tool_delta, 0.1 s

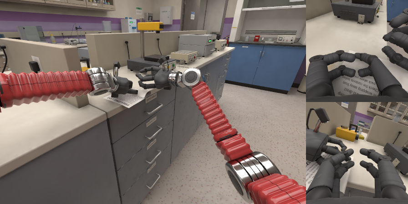R -50 194 637, -84 11 53, 48 -30 82, 14, tips 18 -15 147, 18 15 146, -18 15 147, -18 -15 147. L -115 249 649, 25 41 88, 96 0 -28, 0, tips 1 0 147, 18 -11 108, -18 -11 108, -18 11 108. Camera 1204, 0 45 89, 100 0 0

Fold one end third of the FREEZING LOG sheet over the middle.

R490520545496503525501t500500500i500500500m500500500r500500500 L498499501500500500500t500500500i500500500m500499501r500501500
